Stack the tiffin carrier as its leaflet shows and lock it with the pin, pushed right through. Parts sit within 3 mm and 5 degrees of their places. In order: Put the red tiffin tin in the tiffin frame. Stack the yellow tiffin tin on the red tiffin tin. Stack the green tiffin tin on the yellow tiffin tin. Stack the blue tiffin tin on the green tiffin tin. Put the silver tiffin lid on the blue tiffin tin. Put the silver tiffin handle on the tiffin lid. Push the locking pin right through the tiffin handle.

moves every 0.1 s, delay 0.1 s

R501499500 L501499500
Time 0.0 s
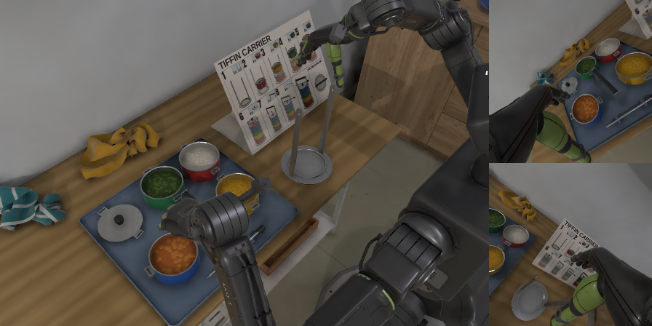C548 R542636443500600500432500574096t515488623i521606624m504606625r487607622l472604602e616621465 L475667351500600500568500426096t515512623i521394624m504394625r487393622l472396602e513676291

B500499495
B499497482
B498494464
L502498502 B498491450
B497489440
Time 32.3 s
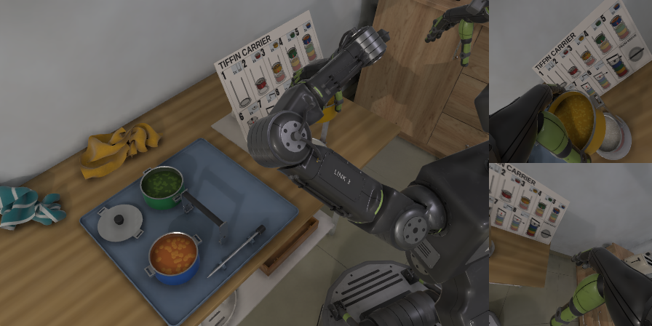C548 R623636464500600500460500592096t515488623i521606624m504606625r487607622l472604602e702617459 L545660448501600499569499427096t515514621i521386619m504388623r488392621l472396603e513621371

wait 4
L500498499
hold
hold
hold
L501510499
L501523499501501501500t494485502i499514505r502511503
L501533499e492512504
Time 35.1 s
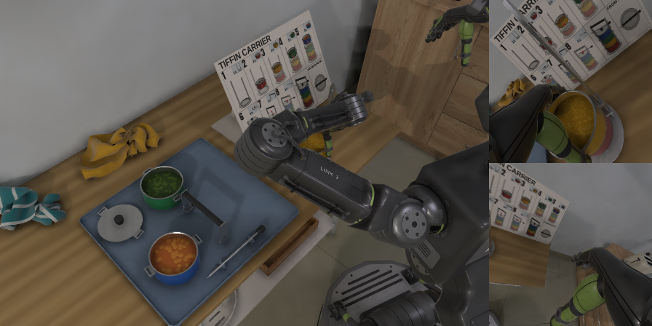C548 R623636464500600500460500592096t515488623i521606624m504606625r487607622l472604602e702617459 L545700448500600501568501426096t516515621i522384619m504387623r488390621l472396602e507633378

Lt500505497i500496496m500495496r500496497l500495497
Lt502510494i499492494m500493494r500492495l500487490
Lt499509495r500492494l500490492
Lt499505497i499499500r500493495
Li500503503l500497497
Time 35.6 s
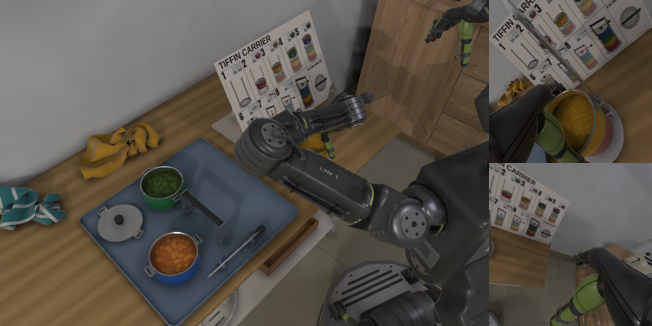C548 R623636464500600500460500592096t515488623i521606624m504606625r487607622l472604602e702617459 L545701448500600501568501426096t515526615i521377613m504380616r488381614l472386595e507633379

hold
L500496500
L500485500e500498496
L501472500e502493492
L501458499e505487488
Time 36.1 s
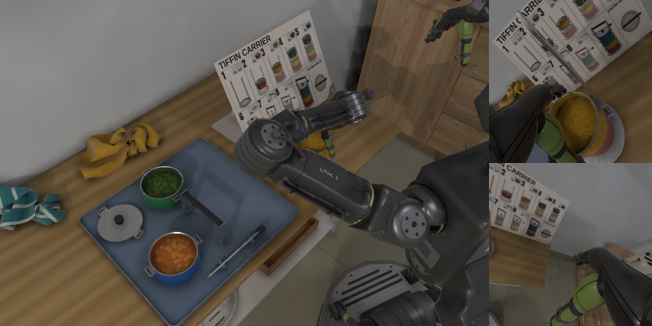C548 R623636464500600500460500592096t515488623i521606624m504606625r487607622l472604602e702617459 L545695448500600501568501426096t515526615i521380616m504379616r488379613l472385594e507632377

L501448499e508483487
L502443500e509482488
L502442500e511482491
L501443500e511483493
L498445498500499501500e511485493
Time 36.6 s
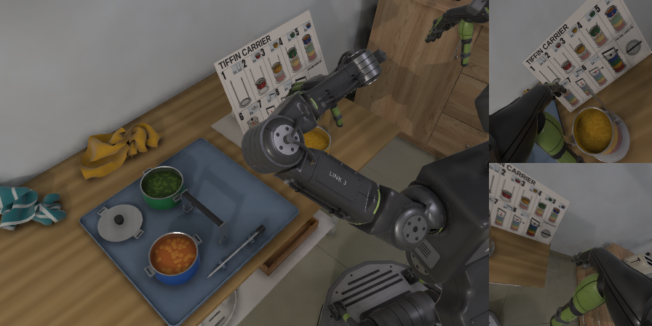C548 R623636464500600500460500592096t515488623i521606624m504606625r487607622l472604602e702617459 L545665448500600501568501426096t515526615i521380616m504379616r488379613l472385594e512622371

L487451492500496501500e507490489
L475460486500492500500e501496484
L462476480500487500500e494505480
L453491476500484500500e490512476
L449503475500483500500e491513472
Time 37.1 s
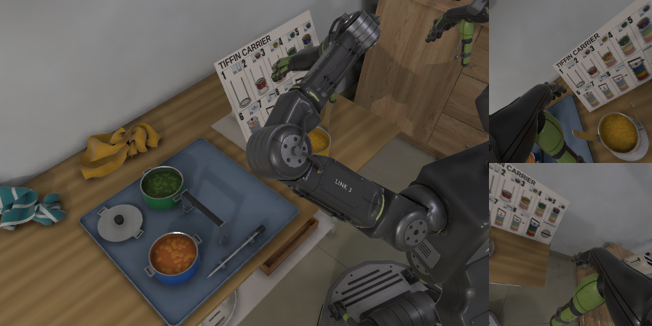C548 R623636464500600500460500592096t515488623i521606624m504606625r487607622l472604602e702617459 L530648440500600501580501440096t515526615i521380616m504379616r488379613l472385594e511622361

L449509477499483500500e494511471
L451514480499483500500e494511476
L451517484500483501500e492515483
L451522487500483501500e490520489
L451526490499483501500e489521494
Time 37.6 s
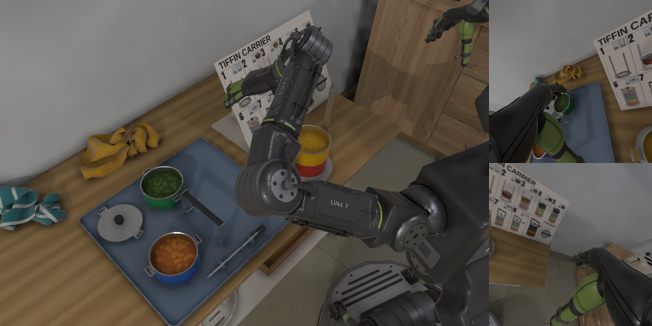C548 R623636464500600500460500592096t515488623i521606624m504606625r487607622l472604602e702617459 L502656429500600501595500468096t515526615i521380616m504379616r488379613l472385594e507631350

L452529493499483501500
L453531496500483501500
L455532497500483501500
L456532496500483501500
L455532496500483501500
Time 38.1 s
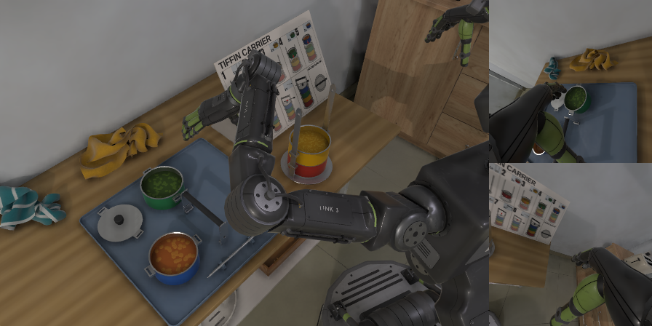C548 R623636464500600500460500592096t515488623i521606624m504606625r487607622l472604602e702617459 L476673426500600500600500499096t515526615i521380616m504379616r488379613l472385594e503639350

L455531496500483501500
L455530496500484501500
L455530496500484501500
L457531495500484501500e496509518
L460529496501485501500
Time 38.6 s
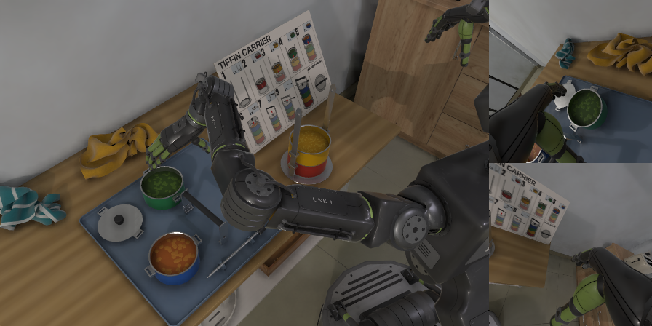C548 R623636464500600500460500592096t515488623i521606624m504606625r487607622l472604602e702617459 L451691422500600499595500530096t515526615i521380616m504379616r488379613l472385594e501643357

L468523497501488501500
L478514499500492501500
L490506500500496501500
L498500501
hold
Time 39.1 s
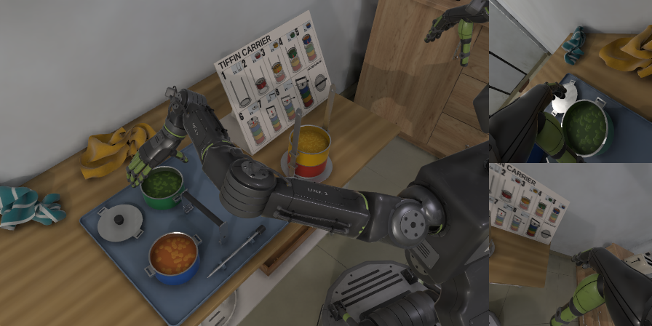C548 R623636464500600500460500592096t515488623i521606624m504606625r487607622l472604602e702617459 L441698421500600500591500542096t515526615i521380616m504379616r488379613l472385594e500645364

hold
L501510500t500499501i500501501r500502502l499499499
L502521500t500496502i500504502m500501501
L502525500t500499501i500502501m500501500
L502524500t500495502i500504502m500502501
L501521500t500501499i500499500m501500500
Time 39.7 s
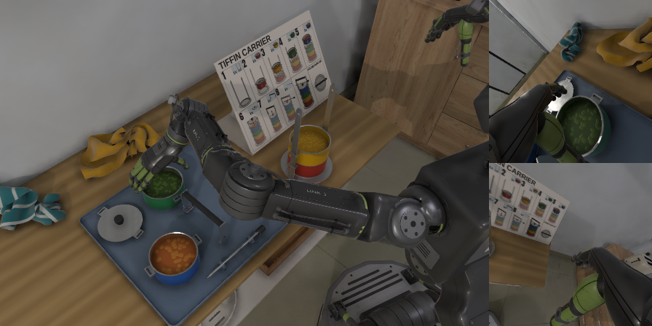C548 R623636464500600500460500592096t515488623i521606624m504606625r487607622l472604602e702617459 L441707422500600500591500542096t515524617i521383617m504380617r488381615l472387596e499648364

L501517500t500497501i500502501m500501501
L501510500t500502499i500499499m500501501
Li500499499
L502499500
hold
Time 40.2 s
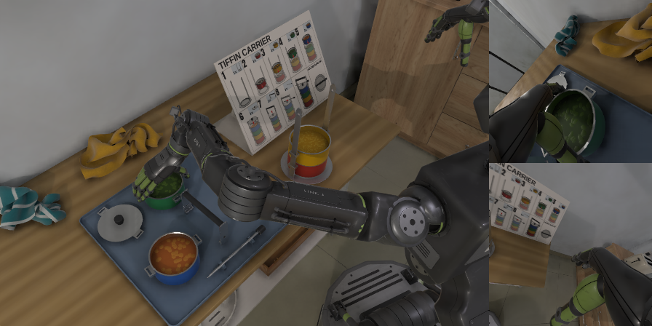C548 R623636464500600500460500592096t515488623i521606624m504606625r487607622l472604602e702617459 L441714422500600500591500542096t515524616i521382616m504382618r488381615l472387596e498649365

Lt500498502m500506504r500507504l500509506
Lt500488507m500512507r500513507l500512508
Lm500512507r500512506
Lt500494503m500500499r500501501l499500500
Lt499490502i500506503m500502499l500492495
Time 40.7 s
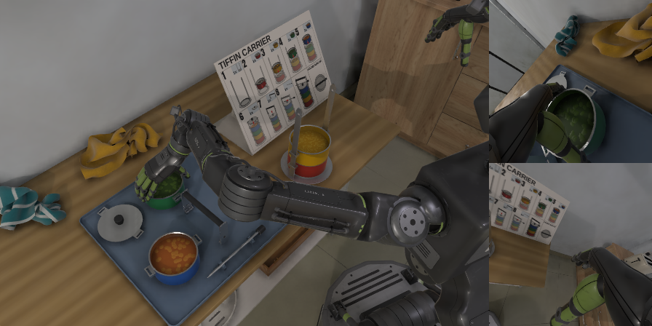C548 R623636464500600500460500592096t515488623i521606624m504606625r487607622l472604602e702617459 L441713421499600500591501542096t516522619i521381616m504387623r487390620l472399604e498649365

Lt498480504i499511504m500505499
Lt498475505i499515506m500509502r501503501l500495496
Lt498480504m501510502r500504501
Lt498479504i500516506m501513503r500505502l500503502
Lr500504501
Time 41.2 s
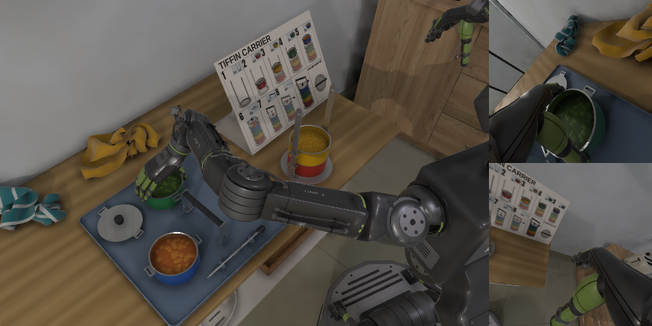C548 R623636464500600500460500592096t515488623i521606624m504606625r487607622l472604602e702617459 L441713422499600500591501542096t516514621i521386618m504388622r487391620l473396602e498649365

Ll499499500
Lt498479504i499514505
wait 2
Lt497479503l500501501
L501498500
L501489500
L501477500t497481503i499516506m501513502l500499500
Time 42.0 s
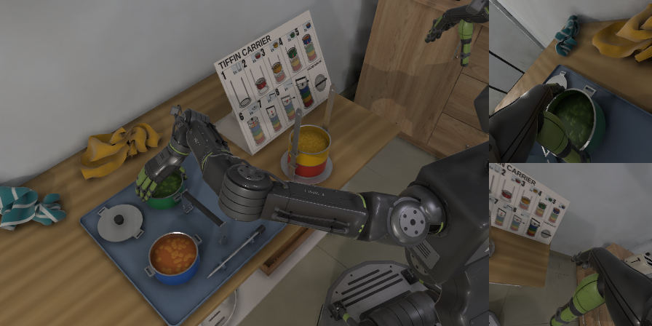C548 R622636464500600500460500592096t515488623i521606624m504606625r487607622l472604602e702617459 L441712421500600500591500542096t515512621i521385618m504387622r487390620l472395602e499649365

L501463501
L502456500
L502462500t496481503l500501500
L501474499
L500487499r501504501l500499500
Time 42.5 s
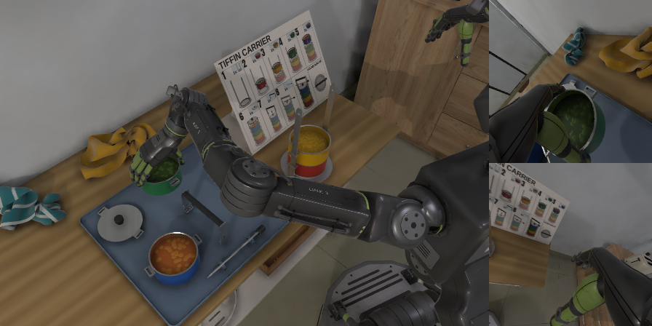C548 R623636464500600500460500592096t515488623i521606624m504606625r487607622l472604602e702617459 L441695422500600500591500542096t514513621i522385618m504387622r487390620l472396602e500643364

hold
L501497500
L502497500
L503495500500501500500t498481503l500501501
L510488499500505500500
L520479498500509500500
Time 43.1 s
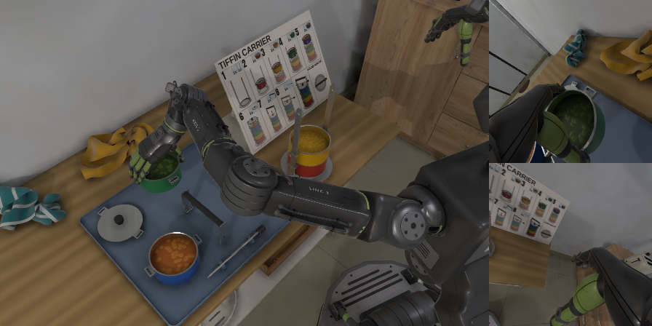C548 R622636464500600500460500592096t515488623i521606624m504606625r487607622l472604602e702617459 L442694422500600500591500541096t514513621i522385618m504387622r487390620l472394601e501642362

L530469497501514500500
L537462497501517500500e501501471
L540460497500519500500t498482503i498515505r501505502l500499499
L541460498500520500500
L541461499500519499500
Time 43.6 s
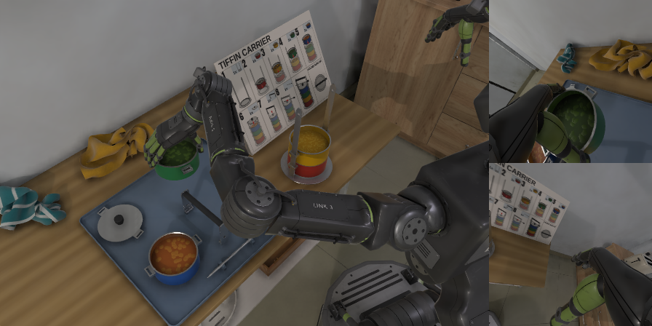C548 R623636464500600500460500592096t515488623i521606624m504606625r487607622l472604602e702617459 L459677421499600501599501513096t514513621i522385618m504387622r487390620l472396602e502642348

L541460499500519499500t499482503r501506502
L541462500499520499500
L541464501499520499500
L542467503500519499500
L543468505500519499500
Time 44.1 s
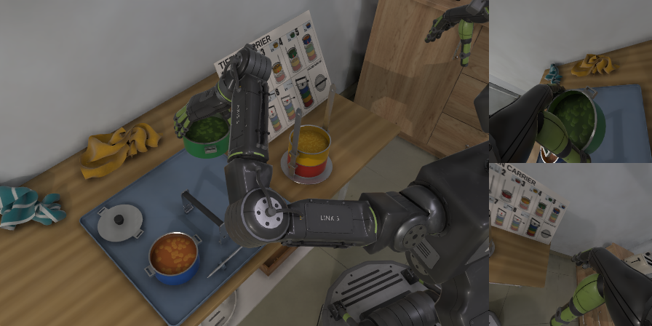C548 R623636464500600500460500592096t515488623i521606624m504606625r487607622l472604602e702617459 L481658421501600501597500476096t515513622i521385618m504387623r487391620l472397603e505638343

L543472508500519500500t497483502r501507502e505489502
L545475511500520500500
L545481514500520499500
L546484517501519499500
L548490520501519499500
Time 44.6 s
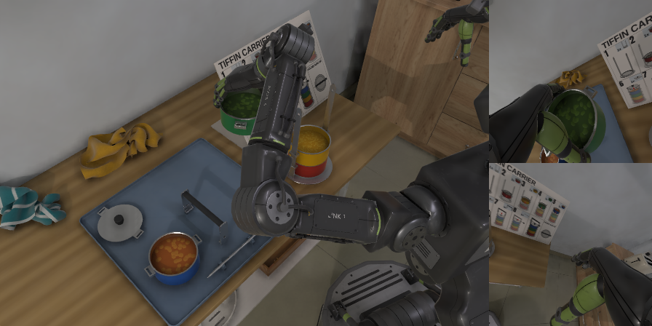C548 R623636464500600500460500592096t515488623i521606624m504606625r487607622l472604602e702617459 L504645426501600501582499443096t515512622i521385618m504387622r487391620l472397603e508630346

L549496523500519499500
L550498526500519499500t496485502i498516506m502515502r502508502e506485518
L550499527500519499500e506486521
L549500527501519499500
L546500525501518499500
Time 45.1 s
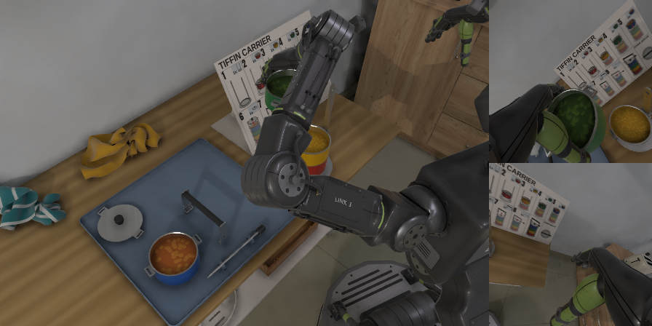C548 R623636464500600500460500592096t515488623i521606624m504606625r487607622l472604602e702617459 L531644439502600500557499418096t515512622i521384618m504387623r487391620l472397603e512622355

L537500519501514499500
L525499513501509499500t495485502m501514502
L512498507500505499500
hold
L500498500501500500500
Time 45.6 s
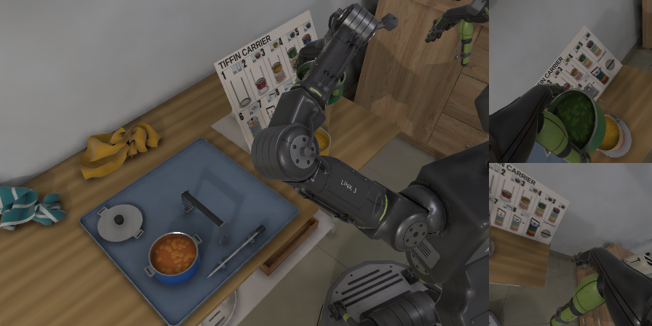C548 R623636464500600500460500592096t515488623i521606624m504606625r487607622l472604602e702617459 L545645447503600500540498408096t515513622i521385618m504387623r487391620l472397603e515618361

hold
hold
L500506501500501500500
L500514502500502500500
L500520501e492510501
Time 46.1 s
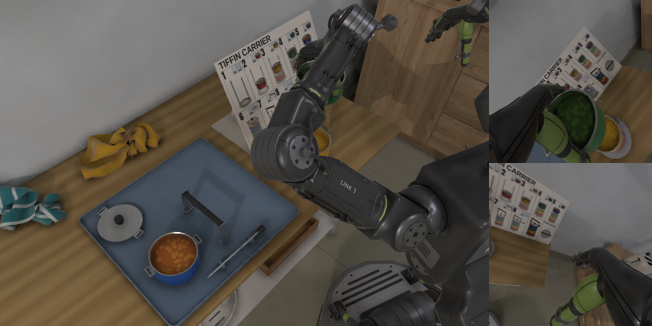C548 R623636464500600500460500592096t515488623i521606624m504606625r487607622l472604602e702617459 L545647447503600500539499408096t514513622i521385618m504387623r487391620l472397603e514619361

L500521500
L500518500
L501513500
L502509500
L502505500
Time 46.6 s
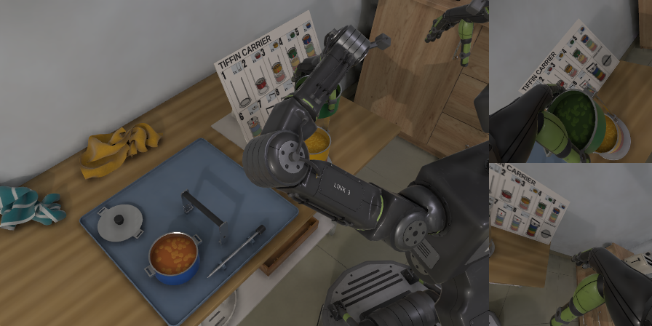C548 R623636464500600500460500592096t515488623i521606624m504606625r487607622l472604602e702617459 L545657448503600500538499408096t514513622i521385618m504387623r487391620l472397603e511623361

L500502499t498485502r502508503
L499501498
L500502499
L501502500
Lr502506502
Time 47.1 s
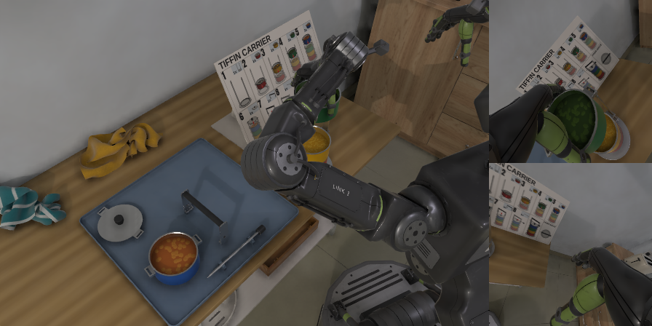C548 R623636464500600500460500592096t515488623i521606624m504606625r487607622l472604602e702617459 L544660447503600500538499408096t515513622i521385618m504388623r487392621l472396603e511623361

L501499500
hold
hold
L501509499
L501521500
L501530500499501501500
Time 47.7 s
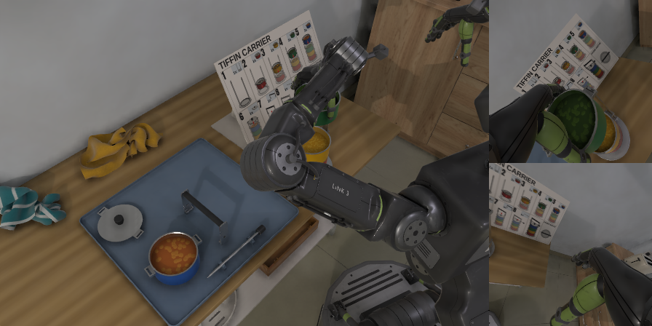C548 R623636464500600500460500592096t515488623i521606624m504606625r487607622l472604602e702617459 L545665447503600500538499408096t515513622i521385618m504387623r487391621l472396602e510625361

L500534500e492512504
L500536500
L501534499
L501525499500500501500
L501517499
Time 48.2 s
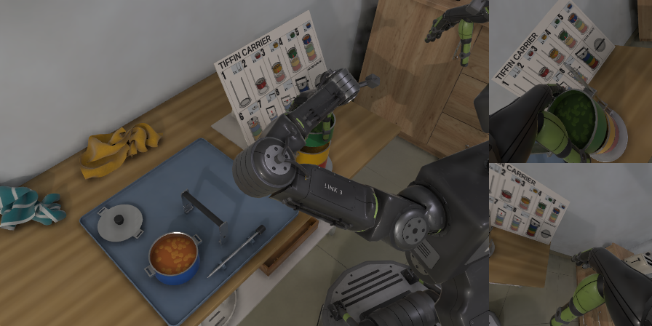C548 R623636464500600500460500592096t515488623i521606624m504606625r487607622l472604602e702617459 L544684447501600499537499407096t515513622i521385618m504387623r487391621l472396602e507630363

L501511500
L501508500
L500504500
hold
hold
hold
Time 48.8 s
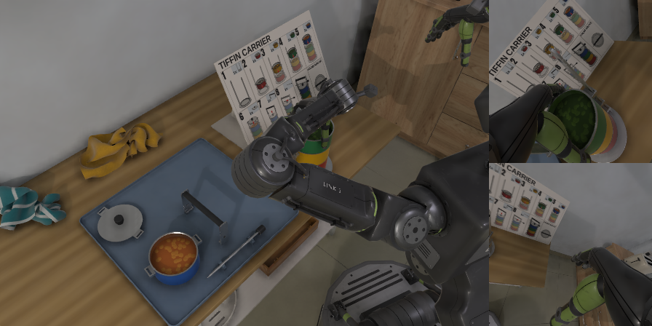C548 R623636464500600500460500592096t515488623i521606624m504606625r487607622l472604602e702617459 L545688447501600499537499407096t515513621i521384618m504387623r487391621l472396602e506631364

L500501500t498492501i499508503m501507501r501504501
Lt499500500i500500501m500500501r500500501l500500501
Lt500502499i500498499m500498499r500498499l500498499
Lt500504497i500497497m500496497r500496498l500496497
Lt499507496i499494494m500492493r500489492l500489492
Lt502512494i499493494m500493494r501492494
Lt499508496i500497498m500497497r500494495
Lt498504498i500504503r500498498l499496496
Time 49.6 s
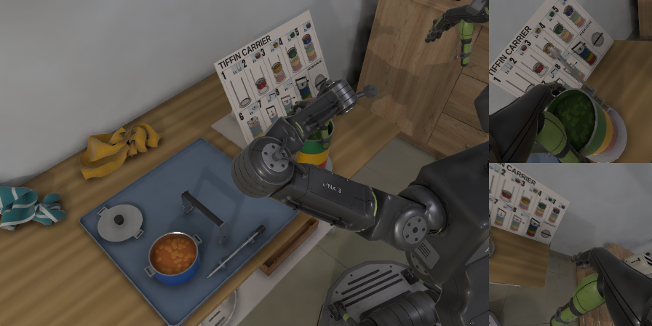C548 R623636464500600500460500592096t515488623i521606624m504606625r487607622l472604602e702617459 L544688447501600499537499407096t516525616i521376612m504379616r488381615l472386595e506631364

L501499500t499500499i500505504
Ll500498498
L501492500t501500500
L501480500
L500465499e504493494
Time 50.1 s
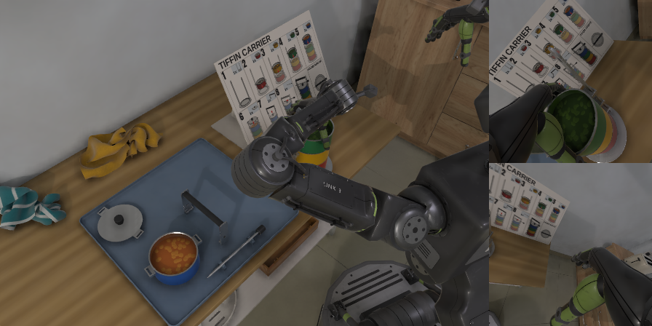C548 R623636464500600500460500592096t515488623i521606624m504606625r487607622l472604602e702617459 L545686448501600499537499407096t515526615i521381615m504380617r487379613l472385594e507629363

L500452499e505490493
L500445500
L501444500
L496448495
L486452487500501500500
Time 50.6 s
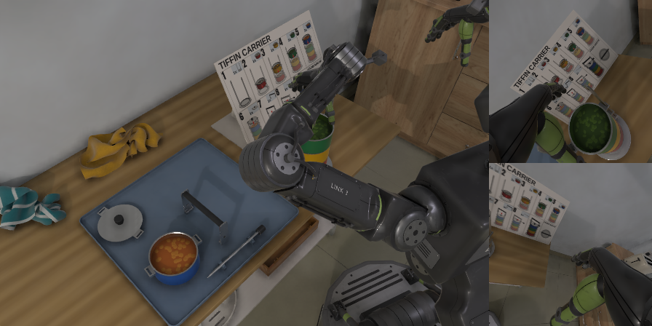C548 R623636464500600500460500592096t515488623i521606624m504606625r487607622l472604602e702617459 L544659447501600499537499407096t515526615i521381615m504380617r487379613l472384594e511622360

L475465477e493511480
L465482468500501500500
L459496464500502500500
L458505464
L459511464499502501500
